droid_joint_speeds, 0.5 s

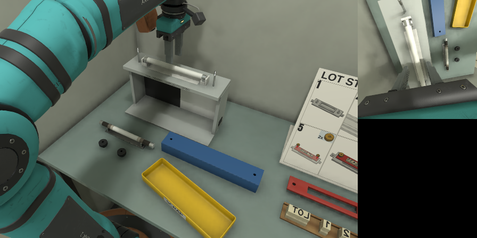R joints 3 -14 104 0 91 -85, 507 -26 254, 0 0 -100, -99 15 0, 44. Camera -112 -262 627, 68 24 -69, 34 -94 2

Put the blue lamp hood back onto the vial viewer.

[0.00, 0.00, -0.01, 0.00, 0.01, 0.00, 0.60]
